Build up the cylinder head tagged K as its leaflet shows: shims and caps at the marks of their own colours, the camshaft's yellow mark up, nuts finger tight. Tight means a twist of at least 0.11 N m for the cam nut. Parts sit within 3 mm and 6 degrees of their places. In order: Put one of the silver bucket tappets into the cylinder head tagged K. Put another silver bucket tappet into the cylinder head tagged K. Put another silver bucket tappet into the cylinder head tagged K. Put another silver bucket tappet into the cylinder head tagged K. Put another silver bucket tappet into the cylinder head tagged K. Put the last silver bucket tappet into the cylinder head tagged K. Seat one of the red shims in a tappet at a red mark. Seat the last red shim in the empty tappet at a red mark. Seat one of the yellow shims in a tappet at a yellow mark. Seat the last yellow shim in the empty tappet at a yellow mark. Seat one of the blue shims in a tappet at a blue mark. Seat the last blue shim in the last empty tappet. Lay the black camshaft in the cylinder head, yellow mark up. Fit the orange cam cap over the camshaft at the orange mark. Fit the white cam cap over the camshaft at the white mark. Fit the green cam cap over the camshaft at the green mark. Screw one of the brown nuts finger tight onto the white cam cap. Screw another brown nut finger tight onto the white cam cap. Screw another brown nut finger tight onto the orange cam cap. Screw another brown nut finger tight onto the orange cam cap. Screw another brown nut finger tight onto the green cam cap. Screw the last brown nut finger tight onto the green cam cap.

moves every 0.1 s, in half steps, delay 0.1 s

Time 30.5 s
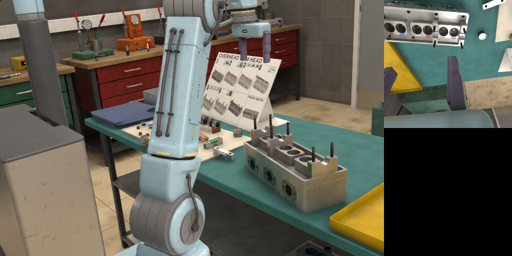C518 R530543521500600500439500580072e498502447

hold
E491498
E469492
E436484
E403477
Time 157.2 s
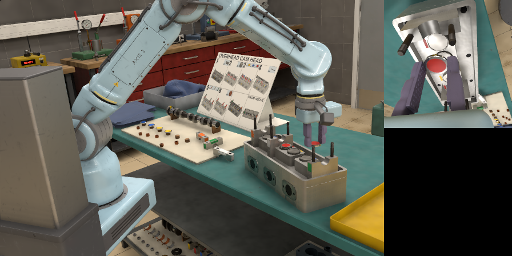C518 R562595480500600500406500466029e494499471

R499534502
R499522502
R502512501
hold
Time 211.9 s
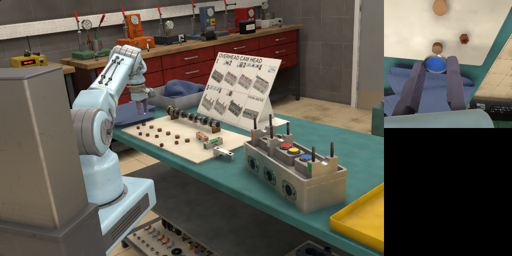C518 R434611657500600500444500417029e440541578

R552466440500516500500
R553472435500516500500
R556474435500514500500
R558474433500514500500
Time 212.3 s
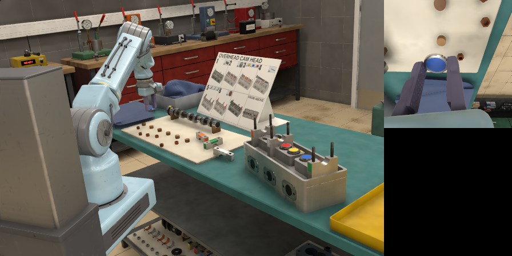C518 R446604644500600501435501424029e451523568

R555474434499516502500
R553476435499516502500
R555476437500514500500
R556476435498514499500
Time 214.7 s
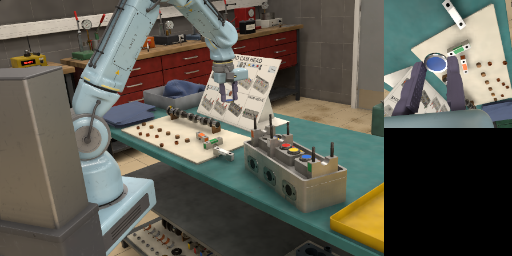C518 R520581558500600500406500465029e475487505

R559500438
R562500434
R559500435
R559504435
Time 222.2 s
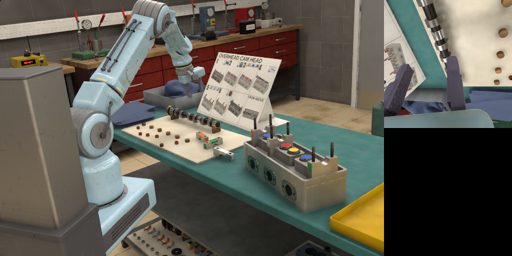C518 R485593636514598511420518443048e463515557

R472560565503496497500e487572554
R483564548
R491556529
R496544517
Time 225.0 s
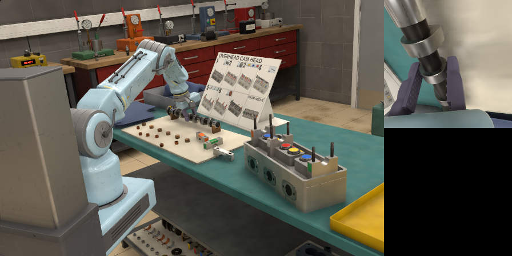C518 R482622652516598512422520441032e462542572

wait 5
R502498501
R502494501
R502490501
R502486501
R502482501
R502478501
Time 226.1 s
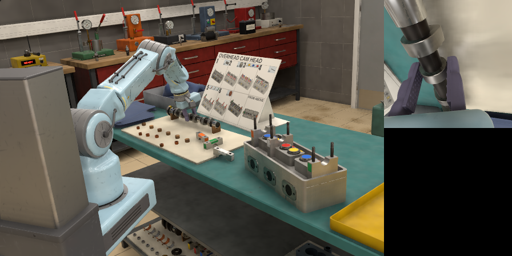C518 R482622653515598511422519441032e462542572

R500476500
R498480499
R498478499503500497500
hold
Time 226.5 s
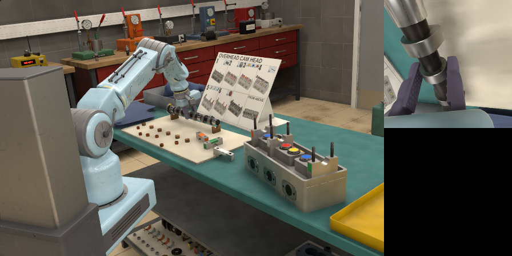C518 R482620652515598512422519441032e462540571

hold
hold
hold
hold
hold
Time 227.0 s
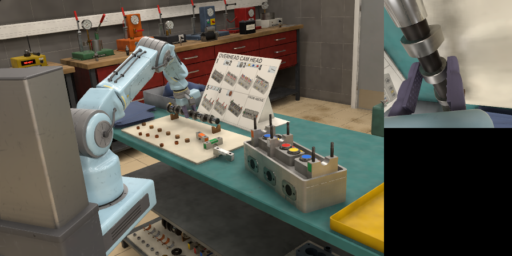C518 R482619653516598512422520441032e461539571

hold
hold
hold
R498488499
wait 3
R500484497501502498500
R501474496
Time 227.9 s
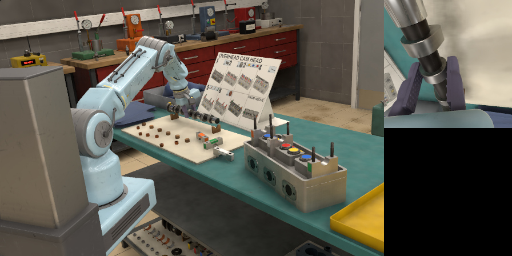C518 R482619652516598512422520441032e461539571

R501464493501504498500
R502460488501506498500
R505454481501510498500
R509450474501514498500
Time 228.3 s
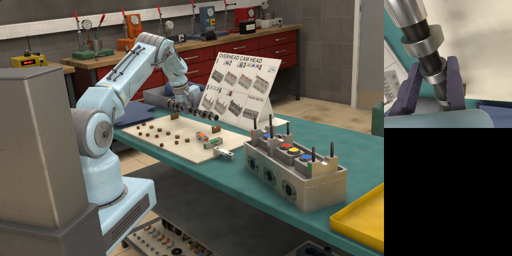C518 R482613651516598512420520444032e461533568

R515456466500522497500
R517462460500530497500
R521468455501532498500
R524468452501532498500
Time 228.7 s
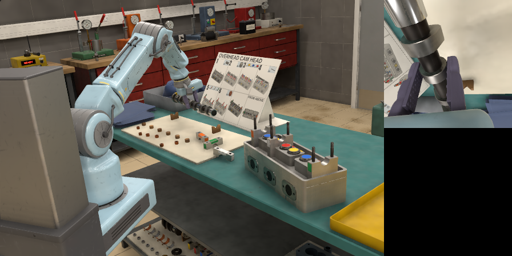C518 R486606643518598508410520461032e462524564

R525470451500532500500
R526472449500534500500e512466473
R525472448500534497500e512468473
R525472448500534497500e505466475
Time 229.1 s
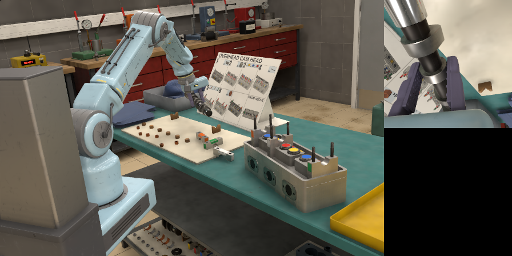C518 R492601632519598504403520485032e464516557

R522472448501532498500e498466477
R525474448500532500500e499468476
R526474446498532499500e501472477
R526472449500534497500e502472478
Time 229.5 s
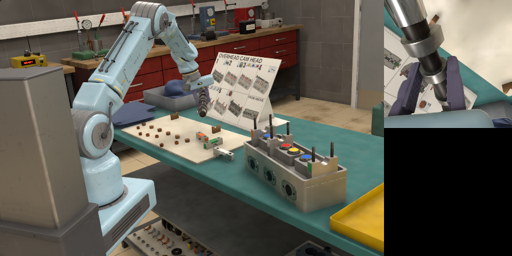C518 R497597621519598499402519510032e464510552

R524474449500532497500e501474480
R525474448498532499500e499474479
R523476447500532500500e501478480
R525474448501532498500e501478477
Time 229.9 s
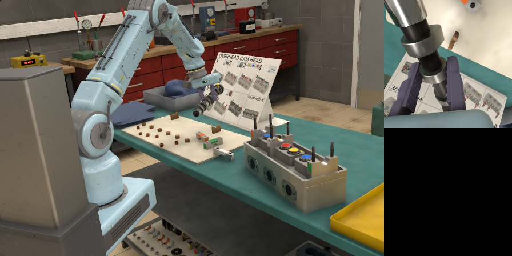C518 R503593610519598493408520535032e465504546

R525476448498534499500e501480480
R526476449498534499500
R524478452498532499500
R522476451498532499500
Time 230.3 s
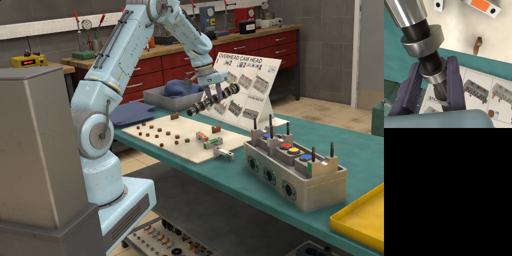C518 R509590599516598489421519558032e465500541

R523478454498532499500
R524478452498532499500
R523480454498532499500
R524480452500534500500
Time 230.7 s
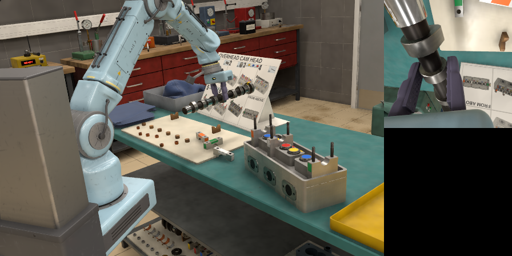C518 R514587589513598485438519576032e466497537

R524480452500534500500
R524480449497534500500
R521482453497532500500
R523482454498532499500
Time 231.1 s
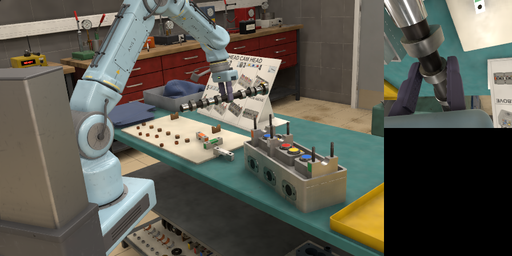C518 R519585578508598483460519590032e468495533

R524480452498532499500
R524480455497532500500
R525482454497534500500
R523484454498532499500
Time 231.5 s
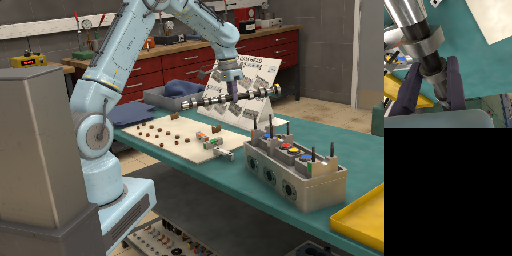C518 R524582568503598481484519597032e469494529

R523484454498532499500
R524484452497532500500
R525484454499532502500
R524486455499532502500
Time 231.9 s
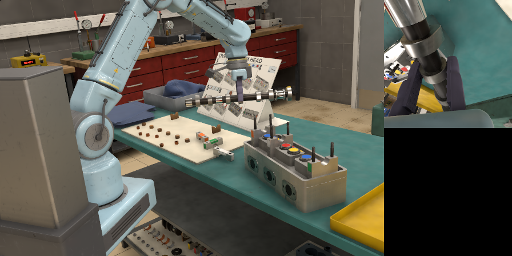C518 R530581558499598480509520598032e471493526

R525486451497534500500
R529486446498532499500
R531486440498532499500
R533486439499534502500
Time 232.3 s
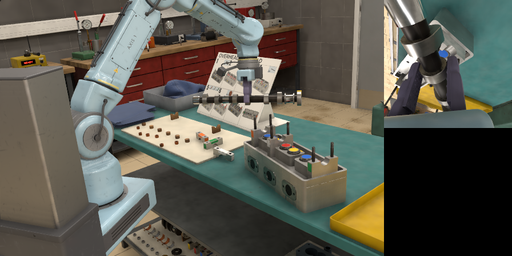C518 R536579547494598482534519592032e474493522

R533488441499534502500
R534490440497532500500
R534492440497532500500
R533492441500532500500
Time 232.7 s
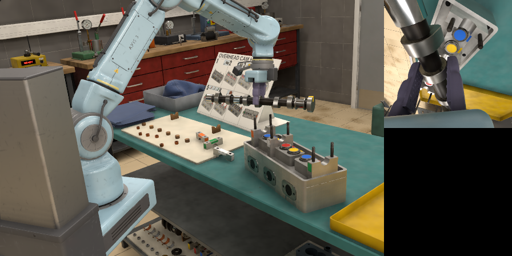C518 R543579534489598483556520580032e479494518

R533492441500534500500
R534492440497534500500
R533494441497532500500
R533494441499532502500
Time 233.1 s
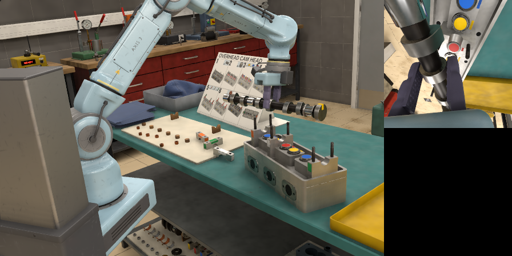C518 R551579521485598487575520563032e485497514

R533492441500534500500
R534496443500534500500
R527506452499528502500e530518476
R521520463499522502500
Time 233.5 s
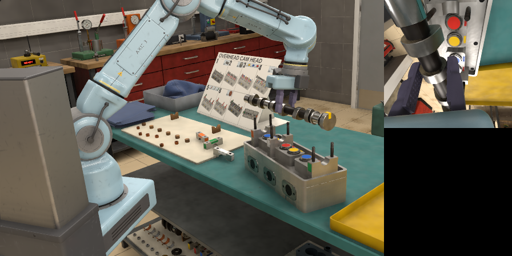C518 R558580509483598491589519541032e491501509

R512534479
R503540490499502502500
R500536497
R501528498
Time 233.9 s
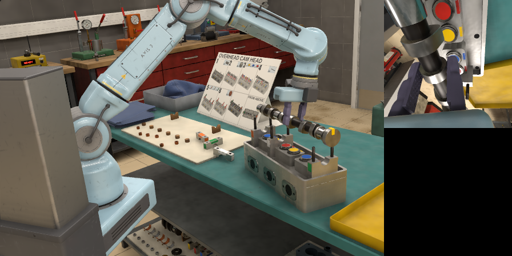C518 R560589505482598492592520535032e496505509

R500518500
R498510499
R498500499
hold
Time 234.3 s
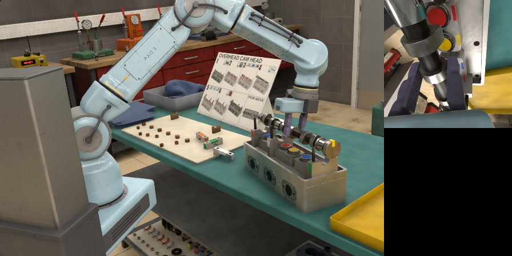C518 R561594504482598492592520535032e497507510

hold
hold
R499492502502502501500
hold
R498492499
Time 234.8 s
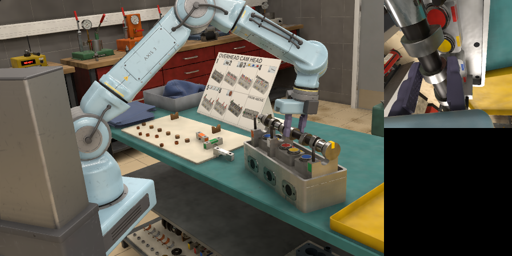C518 R560594505482598493592519534032e497507509

R498494499
R498496499
R499498502
R499498502
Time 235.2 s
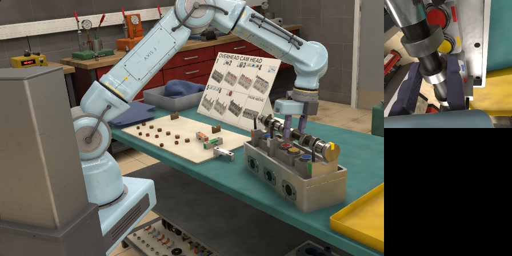C518 R560595505482598493592519534032e498507509

R499498502
R498498499500500503500
R498500499
R498500499
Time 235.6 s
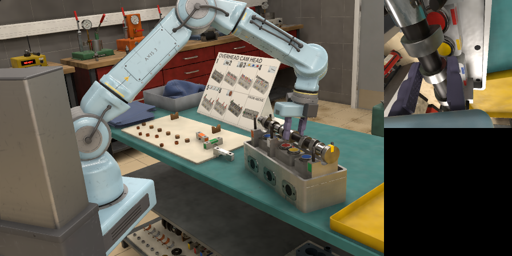C518 R560597505481598493592520534032e498508509

R499498502
R499498502
R499498502
R500498500
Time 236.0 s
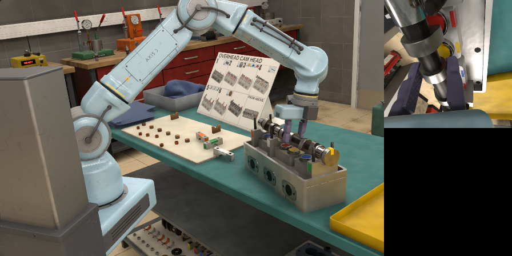C518 R560598505481598493592520534032e499508510

R500500500
R498500499
R497500500
R500498500
